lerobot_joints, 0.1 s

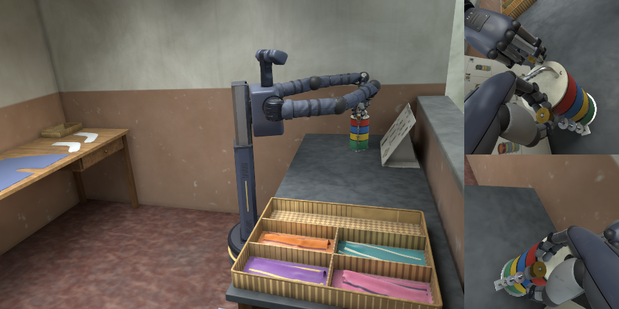R joints 88 2 -73 43 111 -86 -66, 598 56 1009, -1 0 -100, -32 95 0, 42, tips 15 18 124, 24 75 126, 7 76 126, -10 40 65, -22 39 59. L joints 95 20 -94 31 132 -94 -91, 652 185 1006, 0 0 -100, 24 97 0, 16, tips 15 -30 124, 24 -60 125, 6 -63 126, -10 -43 56, -22 -42 51. Torso joints 657. Base. Camera -105 -2141 1630, -4 94 -34, 100 1 -8
{"right_j1.pos": 88.3, "right_j2.pos": 2.1, "right_j3.pos": -73.0, "right_j4.pos": 43.4, "right_j5.pos": 110.7, "right_j6.pos": -86.4, "right_j7.pos": -66.5, "right_grip.pos": 44, "right_thumb_x.pos": 15.2, "right_thumb_y.pos": 18.0, "right_thumb_z.pos": 124.5, "right_index_x.pos": 23.6, "right_index_y.pos": 74.7, "right_index_z.pos": 125.8, "right_middle_x.pos": 6.6, "right_middle_y.pos": 75.7, "right_middle_z.pos": 125.8, "right_ring_x.pos": -9.9, "right_ring_y.pos": 39.9, "right_ring_z.pos": 65.5, "right_little_x.pos": -21.7, "right_little_y.pos": 38.7, "right_little_z.pos": 59.3, "left_j1.pos": 95.1, "left_j2.pos": 20.4, "left_j3.pos": -94.1, "left_j4.pos": 31.4, "left_j5.pos": 131.6, "left_j6.pos": -94.3, "left_j7.pos": -90.8, "left_grip.pos": 17, "left_thumb_x.pos": 15.3, "left_thumb_y.pos": -30.1, "left_thumb_z.pos": 124.2, "left_index_x.pos": 24.5, "left_index_y.pos": -60.1, "left_index_z.pos": 125.3, "left_middle_x.pos": 6.3, "left_middle_y.pos": -62.6, "left_middle_z.pos": 125.6, "left_ring_x.pos": -10.0, "left_ring_y.pos": -43.2, "left_ring_z.pos": 56.1, "left_little_x.pos": -21.9, "left_little_y.pos": -42.0, "left_little_z.pos": 50.6, "t1.pos": 656.7, "forward.pos": 0.0, "left.pos": 0.0, "turn_left.pos": 0.0}

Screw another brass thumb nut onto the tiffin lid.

{"right_j1.pos": 88.3, "right_j2.pos": 2.0, "right_j3.pos": -73.0, "right_j4.pos": 43.2, "right_j5.pos": 110.7, "right_j6.pos": -86.4, "right_j7.pos": -66.6, "right_grip.pos": 32, "right_thumb_x.pos": 15.2, "right_thumb_y.pos": 22.9, "right_thumb_z.pos": 124.5, "right_index_x.pos": 23.6, "right_index_y.pos": 67.9, "right_index_z.pos": 125.8, "right_middle_x.pos": 6.6, "right_middle_y.pos": 69.8, "right_middle_z.pos": 125.8, "right_ring_x.pos": -9.9, "right_ring_y.pos": 39.9, "right_ring_z.pos": 65.6, "right_little_x.pos": -21.5, "right_little_y.pos": 38.7, "right_little_z.pos": 59.4, "left_j1.pos": 95.1, "left_j2.pos": 20.2, "left_j3.pos": -94.1, "left_j4.pos": 30.8, "left_j5.pos": 131.5, "left_j6.pos": -94.4, "left_j7.pos": -91.1, "left_grip.pos": 1, "left_thumb_x.pos": 15.6, "left_thumb_y.pos": -47.1, "left_thumb_z.pos": 119.1, "left_index_x.pos": 22.6, "left_index_y.pos": -51.4, "left_index_z.pos": 122.4, "left_middle_x.pos": 5.7, "left_middle_y.pos": -50.8, "left_middle_z.pos": 120.7, "left_ring_x.pos": -10.1, "left_ring_y.pos": -43.0, "left_ring_z.pos": 56.0, "left_little_x.pos": -21.5, "left_little_y.pos": -42.0, "left_little_z.pos": 50.5, "t1.pos": 656.7, "forward.pos": 0.0, "left.pos": 0.0, "turn_left.pos": 0.0}
